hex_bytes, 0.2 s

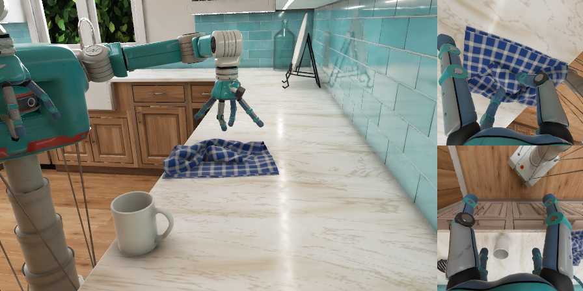R -402 168 601, 0 100 0, 81 0 58, 126, tips 0 -73 123, 72 0 123, 0 72 123, -72 0 123. L 16 266 852, -1 100 0, -42 0 -91, 29, tips 0 21 123, 96 0 109, 0 -21 123, -96 0 108. Camera 401, -1 36 93, 100 3 0

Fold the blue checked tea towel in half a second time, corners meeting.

80080080080080080000080080080080080080080080080080080080091372F8037F87F4652C5B800800800800800800800800800800800800
